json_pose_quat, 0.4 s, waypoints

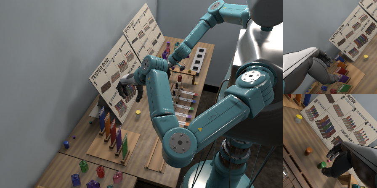R 471 -209 63, 0 0 -100, 96 27 0, 36, tips 15 22 124, 24 72 125, 6 72 125. L 464 232 318, 0 0 -100, -99 17 0, 42, tips 15 -18 124, 24 -75 126, 6 -75 125. Base. Camera 148 934 1030, 27 -69 -67, -93 -36 0
{"right": {"position": [0.471, -0.209, 0.063], "rotation": [0.001, -0.602, -0.798, 0.002], "gripper": 0.036, "thumb": [0.015, 0.022, 0.124], "index": [0.024, 0.072, 0.125], "middle": [0.006, 0.072, 0.125]}, "left": {"position": [0.464, 0.232, 0.318], "rotation": [0.001, -0.644, 0.765, 0.000], "gripper": 0.042, "thumb": [0.015, -0.018, 0.124], "index": [0.024, -0.075, 0.126], "middle": [0.006, -0.075, 0.125]}, "base": [0.000, 0.000, 0.000]}

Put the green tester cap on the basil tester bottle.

{"right": {"position": [0.472, -0.207, 0.031], "rotation": [0.001, -0.606, -0.795, 0.000]}, "left": {"thumb": [0.015, -0.019, 0.124]}}
